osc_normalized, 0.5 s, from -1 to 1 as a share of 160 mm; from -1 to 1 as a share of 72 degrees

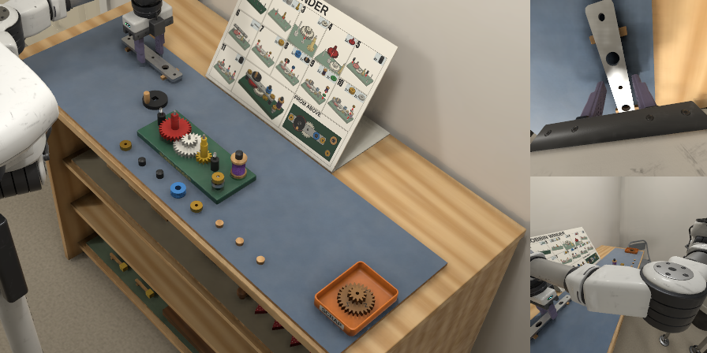R 788 297 35, 0 0 -100, 100 -6 0, 44. Base. Camera -184 -929 1235, 53 45 -72, 69 -72 5

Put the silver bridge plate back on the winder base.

[0.006, 0.000, -0.037, 0.000, 0.000, 0.000, 0.31, 0.000, 0.000, 0.000]
